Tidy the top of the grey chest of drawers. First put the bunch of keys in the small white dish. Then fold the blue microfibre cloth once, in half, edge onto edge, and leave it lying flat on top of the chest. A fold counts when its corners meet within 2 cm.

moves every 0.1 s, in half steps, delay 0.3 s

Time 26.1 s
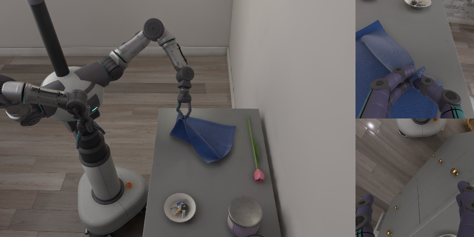C546 R413708431500600500574500567083t500450596i508549597m492549597e359649428 L494732478495549413400499505000t500504596i508495597m492495598e467678548

hold
hold
hold
hold
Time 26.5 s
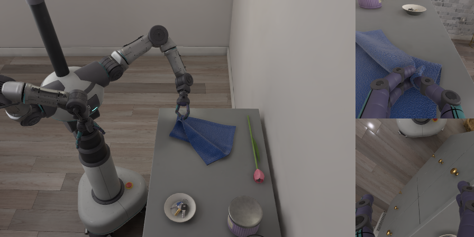C546 R413708431500600500574500567083t500450596i508549597m492549597e359649428 L492740483493536407400499507000t500504596i508495597m492495598e468684551

hold
hold
L501500502
hold
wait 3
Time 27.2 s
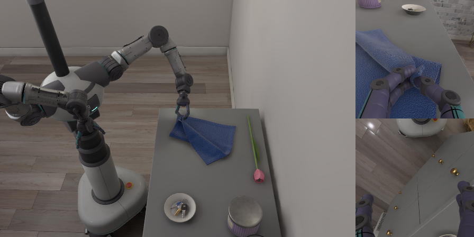C546 R413708431500600500574500567083t500450596i508549597m492549597e359649428 L492740483493537407400499507000t500504596i508495597m492495598e468684550

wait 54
L511494500497504499500e506498489
L524488500496510500500e512496477
L532482503494514501500e515500474
L535478511494516501500e513506479
L527482521496518500500
L515490528496518502500
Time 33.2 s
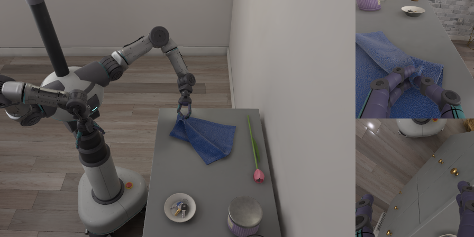C546 R413708430500600500574500567083t500450596i508549597m492549597e359649428 L497738484488534407401500513000t500504596i508495597m492495598e470684547

L499506531496514502500
L485524531496510500500
L481530530496510500500
L482530528496510500500
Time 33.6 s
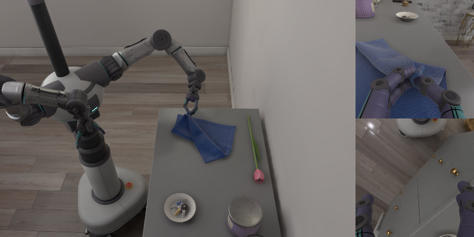C546 R413708431500600500574500567083t500450596i508549597m492549597e359649428 L500736488477531408403499524000t500504596i508495597m492495598e472686545

L486524522498508501500
L489516516
L492508508500502500500
hold
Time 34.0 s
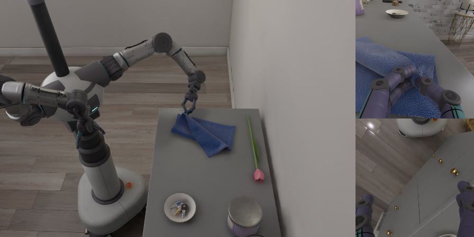C546 R413708431500600500574500567083t500450596i508549597m492549597e359649428 L496742495470529409405500531000t500504596i508495597m492495598e472691548

hold
hold
hold
hold
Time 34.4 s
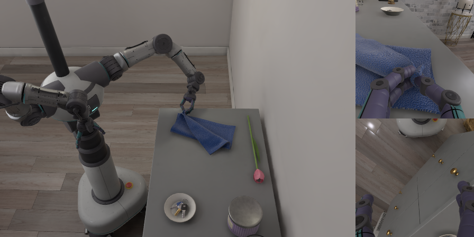C546 R413708431500600500574500567083t500450596i508549597m492549597e359649428 L495743496469529409405500532000t500504596i508495597m492495598e471692548

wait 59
L499504503493502503500
L498510505486504504500
L498514510483504506500
L499514513481504506500
L500512511483502506500
L499510507487502506500
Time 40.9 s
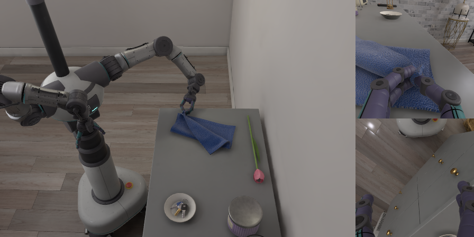C546 R413708431500600500574500567083t500450596i508549597m492549597e359649428 L495745497467520408406500534000t500504596i508495597m492495598e472697549

L499506503493502503500
L498502501
hold
hold
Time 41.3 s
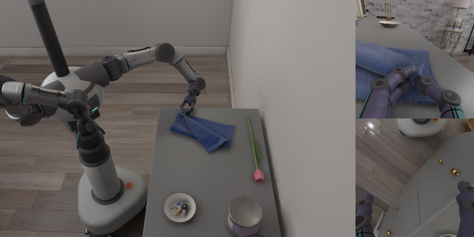C546 R413708431500600500574500567083t500450596i508549597m492549597e359649428 L495747499465510407406500535000t500504596i508495597m492495598e473702546

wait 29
Lt500474478i500522485m500524483
Lt500490492i500508495m500509494
Lt500510499i500491499m500491498
Lt500516500i500486500m500486499
Lt500517501i500484500m500485499
Li500489500m500489500
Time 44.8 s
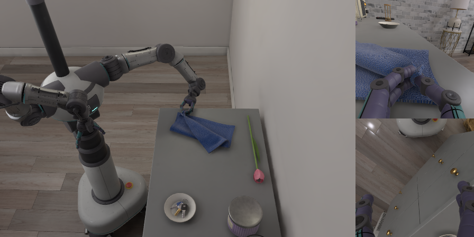C546 R413708431500600500574500567083t500450596i508549597m492549597e359649428 L495747499465510407407500535000t500505595i508495597m492494597e473702546

Lt500504500i500496500m500496500
hold
Lt500498500i500501500
Lt500493499i500505499m500505499
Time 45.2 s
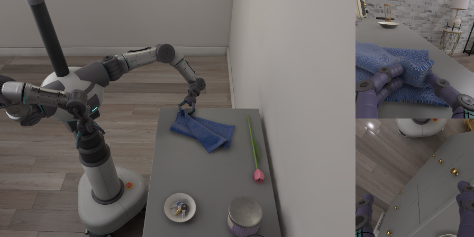C546 R413708431500600500574500567083t500450596i508549597m492549597e359649428 L495747499465510407407500536030t500521596i508480597m492480596e473702546

Lt500488497i500510498m500509498
Lt500488497i500510498m500510498
L503496507t500494498i500506499m500506499
L507494521t500498500m500503500
L511486526504500498500t500501502i500500501m500500501
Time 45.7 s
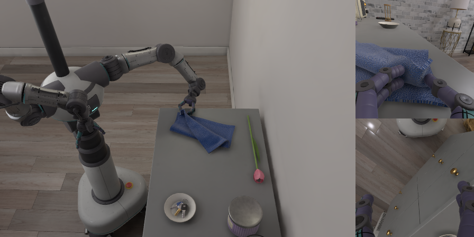C546 R413708431500600500574500567083t500450596i508549597m492549597e359649428 L495747499465510407407500536013t500511594i508488595m492487595e473702546

L512478521511500495500t500502502e482496539
L510472517515500495500t500507503i500494502m500495502e465514559
L507474510517502494500t500510501i500491501m500492501e454540560
L510472502522500490500e458554547
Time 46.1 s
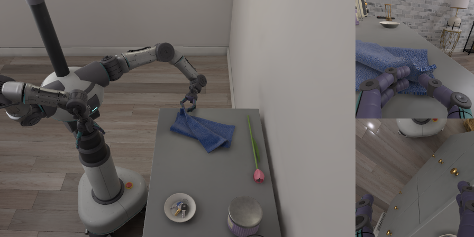C546 R413708430500600500574500567083t500450596i508549597m492549597e359649428 L497744503465514407407500536010t500510595i508489596m492489595e471701550

L513466499526498489500t500505500i500495500e471534528
L512466501526498490500
L507472501523500492500
L504482500515500495500
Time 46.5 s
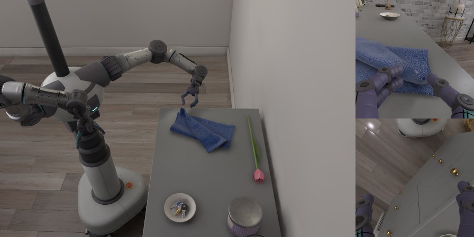C546 R413708431500600500574500567083t500450596i508549597m492549597e359649428 L499738504466530411406501535027t500519596i508481597m492482596e463709560

hold
hold
hold
hold
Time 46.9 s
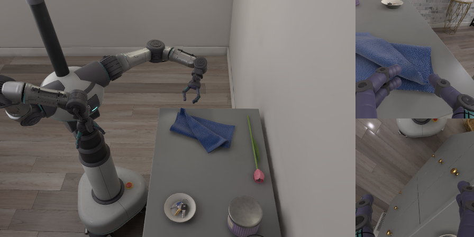C546 R413708431500600500574500567083t500450596i508549597m492549597e359649428 L500734504468541415406500535028t500520596i508481597m492481596e463709560

L505496482512504488500
L511492465524508476500
L515490450536510468500
L519488439545512463500
L520488436547514459500
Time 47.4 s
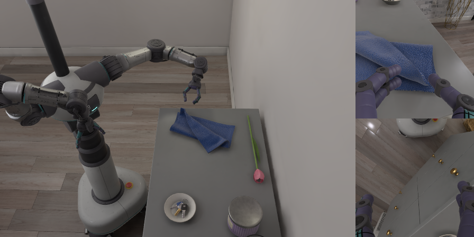C546 R413708431500600500574500567083t500450596i508549597m492549597e359649428 L502734500470555422408506539028t500520596i508481597m492481596e465706559

L519490435547514457500
L519490435545514458500
L519494435546514460500
L520502432547512459500
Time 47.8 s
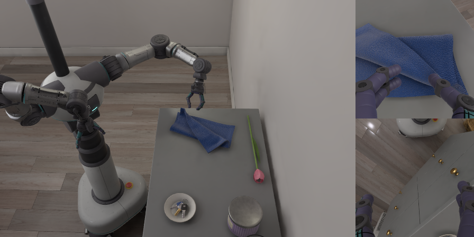C546 R413708431500600500574500567083t500450596i508549597m492549597e359649428 L507732486485585449416516552028t500520596i508481597m492481596e472693548

L520510427547512459500
L521518425546514460500
L522526422546514460500
L524528421547514459500
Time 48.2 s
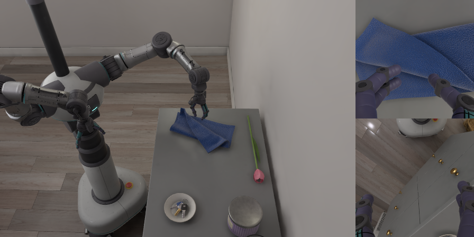C546 R413708431500600500574500567083t500450596i508549597m492549597e359649428 L511733474506597478426519564028t500520596i508481597m492481596e476681527

L523528424546514460500
L515522436534510467500
L509514457523508477500
L504506479512504488500
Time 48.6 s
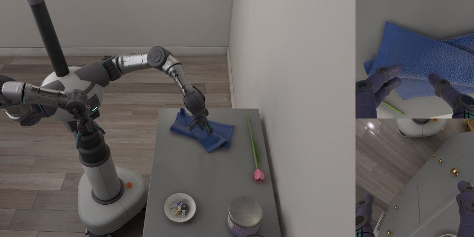C546 R413708430500600500574500567083t500450596i508549597m492549597e359649428 L517739458534593510438514578028t500520596i508481597m492481596e472682497

L501502493
hold
hold
hold
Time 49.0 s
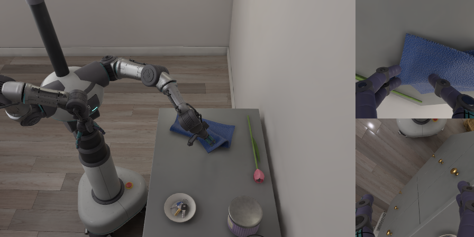C546 R413708430500600500574500567083t500450596i508549597m492549597e359649428 L518741452544588519443512581028t500520596i508481597m492481596e468687487

hold
hold
L499500503
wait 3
L497510499502498499500
L496522500503494501500
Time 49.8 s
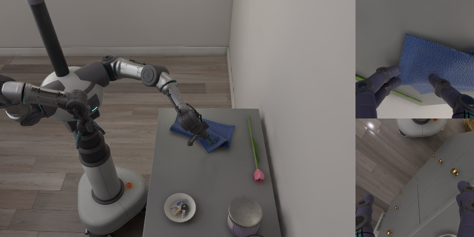C546 R413708430500600500574500567083t500450596i508549597m492549597e359649428 L518741452544588519442512581028t500520596i508481597m492481596e468687488

L496532500501494502500
L496536500500494500500
L496532500
L497522499
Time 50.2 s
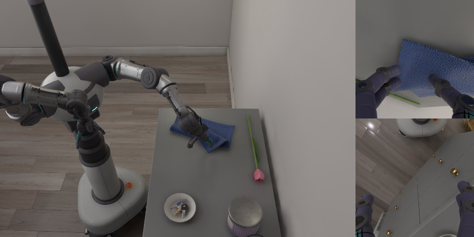C546 R413708430500600500574500567083t500450596i508549597m492549597e359649428 L517745452543588521440511579028t500520596i508481597m492481596e468690486

L500510500
hold
hold
hold
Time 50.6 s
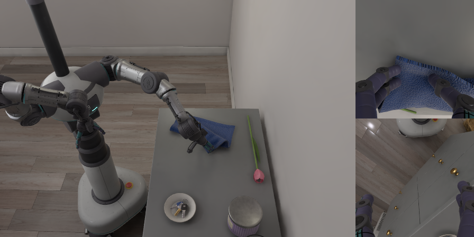C546 R413708431500600500574500567083t500450596i508549597m492549597e359649428 L517750452543588522439511578028t500520596i508481597m492481596e468693485

Lt500497500i500503500m500503500
L501502502t500495500i500505500m500504500
Lm500504500
Lt500495500i500505500m500504500
Lt500496500i500505500m500504500
Lt500496500i500505500m500504500
Lt500496500i500505500m500504500
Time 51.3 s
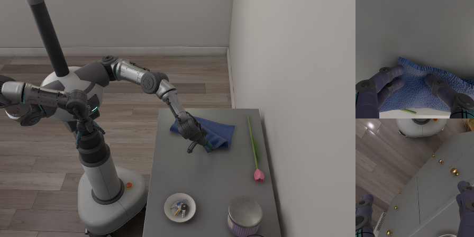C546 R413708430500600500574500567083t500450596i508549597m492549597e359649428 L517750452543588522439511578018t500515596i508485597m492486596e468693485

L501504502t500496500i500505500m500504500
Lt500496500i500505500m500504500
L500502500t500496500i500505500m500504500
R500500500 Lt500495500i500505500m500504500
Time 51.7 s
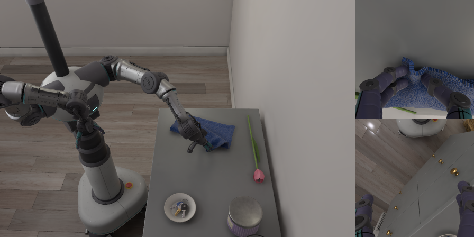C546 R413708430500600500574500567083t500450596i508549597m492549597e359649428 L517750452543588521439511578011t500511596i508488597m492490596e468693485

L501504502t500495500i500506500m500505500
Lt500494499i500501499m500505500
Lt500493499i500501499m500505500
Lt500493499m500506499
L498502501t500498499m500507499
Li500501500m500506499
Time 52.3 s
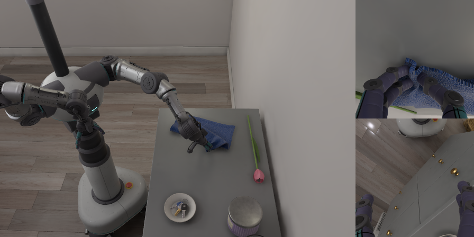C546 R412708430500600500574500567083t500450596i508549597m492549597e359649428 L517750452543588521439511578004t500507597i508489597m492495598e468693485

L501504502t500484491i500510496m500513493
Lt500473481i500519491m500521487
Lt500467471i500525485m500526480
L500502500i500522487
hold
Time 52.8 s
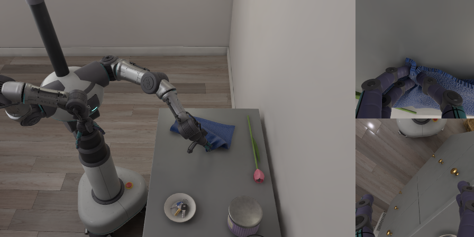C546 R412708430500600500574500567083t500450596i508549597m492549597e359649428 L517750452543588521439511578000t500506597i508492595m492495598e468693485

Lt500470472
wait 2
L495490518489498505500
L487476534477498508500
L478464549467496510500
L472458556462494513500
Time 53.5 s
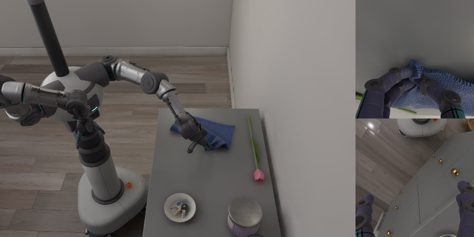C546 R412708430500600500574500567083t500450596i508549597m492549597e359649428 L517750453542589519438512578000t500505596i508494595m492495597e469691487

L471456557458494514500
L476458554456494513500
L492462541454494514500e507500615
L511464526455496516500
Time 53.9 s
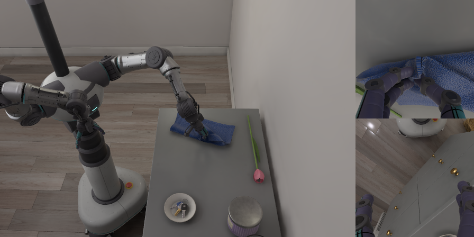C546 R413708430500600500574500567083t500450596i508549597m492549597e359649428 L511740465533594492433530568000t500504596i508494595m492495597e473675509

L524466520455496516500
L530468517454494514500
L533472516454492514500
L535478515456494515500
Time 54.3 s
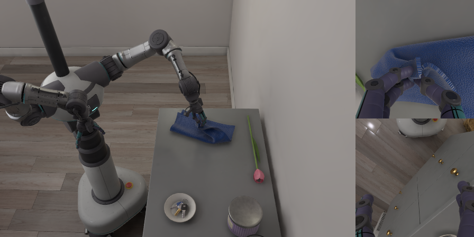C546 R413708430500600500574500567083t500450596i508549597m492549597e359649428 L512733470525590465428541555000t500504596i508494595m492495597e474678531

L543500522456494515500t500471473
L552522529454494514500
L559534533454494514500
L559534533456494513500
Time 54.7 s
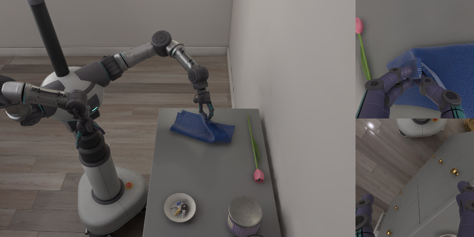C546 R412708430500600500574500567083t500450596i508549597m492549597e359649428 L520729474518576437420549536000t500504596i508494595m492495597e474688540

L546528525465494509500
L531520517474496505500
L515510509
L503502503496500502500
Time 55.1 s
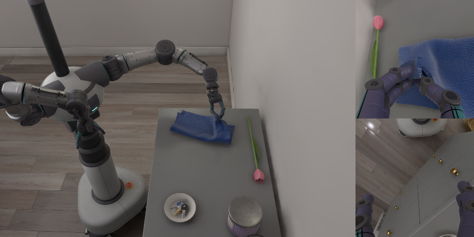C546 R413708430500600500574500567083t500450596i508549597m492549597e359649428 L532736480515555418414549517000t500504596i508494595m492495597e476698538

hold
hold
hold
hold
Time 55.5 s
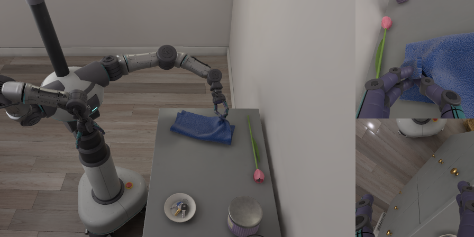C546 R413708430500600500574500567083t500450596i508549597m492549597e359649428 L534737481515550415414549513000t500504596i508494595m492495597e477701536

L503510503497500499500
L505524506493502499500
L508536508492504497500
L509538509491504495500
L508532508492504497500
L504522505493502499500
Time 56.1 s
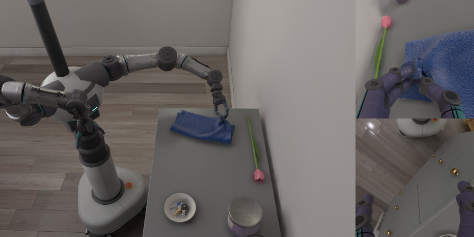C546 R413708430500600500574500567083t500450596i508549597m492549597e359649428 L535740482514547413414550513000t500504596i508493595m492495597e478704533

L501512502
hold
hold
hold
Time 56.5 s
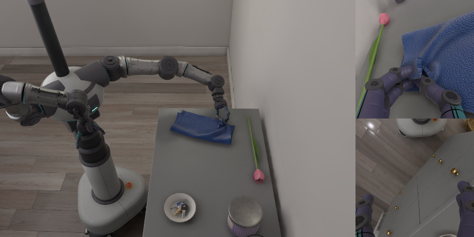C546 R413708430500600500574500567083t500450596i508549597m492549597e359649428 L536747483514542410415552512000t500504596i508493595m492495597e478711528

Lt500474477i500518489m500524483
Lt500488491i500507496m500510493
Lt500508500i500493501m500493499
Lt500516501i500488502m500486500
Lt500518501i500486502m500485500
Lt500513500
Lt500506500i500496500m500496500
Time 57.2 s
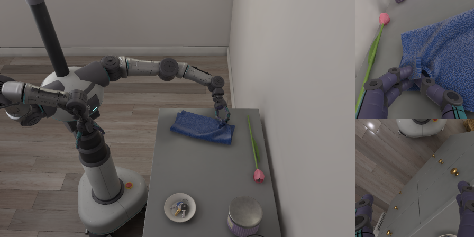C546 R413708430500600500574500567083t500450596i508549597m492549597e359649428 L536747483514542410415552512004t500507595i508491595m492492596e478711528

Lt500503500
Li500501500
hold
hold
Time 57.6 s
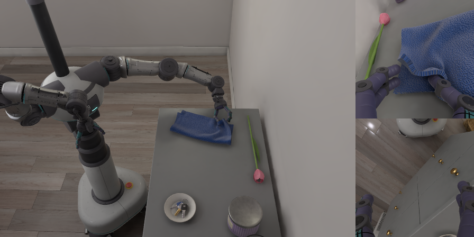C546 R413708430500600500574500567083t500450596i508549597m492549597e359649428 L536747483514542410415552512029t500520596i508480597m492480597e478711528

hold
L499496507t500501501
L497488519
L493476527
L487466530
L481460526t500499500
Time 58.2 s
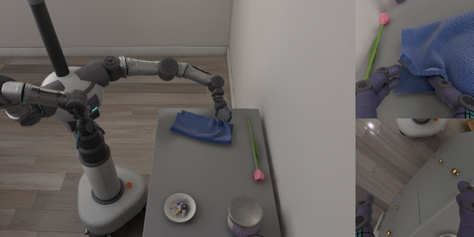C546 R413708430500600500574500567083t500450596i508549597m492549597e359649428 L536746484514542410415552512029t500521596i508481597m492480597e478709530

L479456521
L478460514
L483468510
L490480507
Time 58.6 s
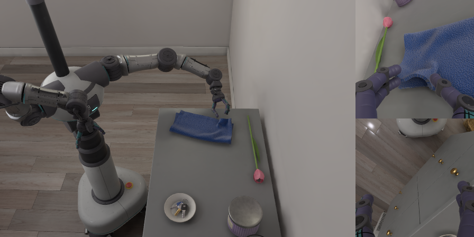C546 R413708430500600500574500567083t500450596i508549597m492549597e359649428 L533739490514542410415552511030t500521597i508481597m492480597e475703542

hold
hold
hold
L480502509511504504500
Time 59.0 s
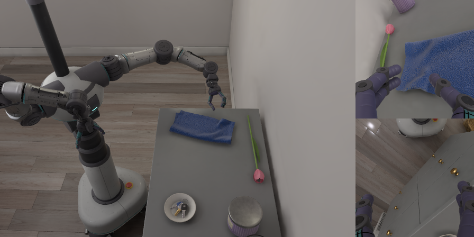C546 R413708430500600500574500567083t500450596i508549597m492549597e359649428 L530733492514542410415552511029t500521597i508481597m492480597e473701547

L459506521523510507500
L441510531531514510500
L432512535537514514500
L429512538540514515500
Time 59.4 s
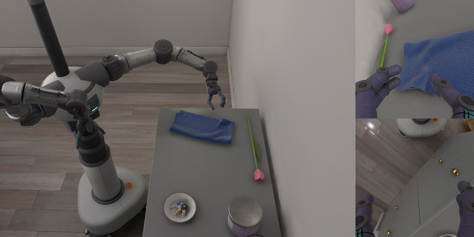C546 R413708430500600500574500567083t500450596i508549597m492549597e359649428 L527734493511547413415550516029t500521597i508481597m492480597e471701551

L429512538541516514500
L429514538541516514500
L431514537539514513500
L445510529531512510500
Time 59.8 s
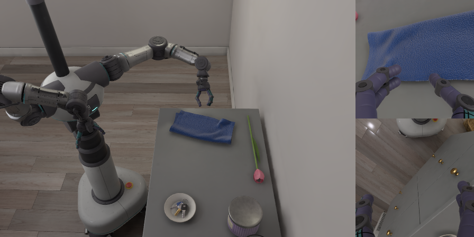C546 R413708430500600500574500567083t500450596i508549597m492549597e359649428 L510737502494572431414531539029t500521597i508481597m492481597e464703559

L463506521521508508500
L481504511511504504500
hold
hold
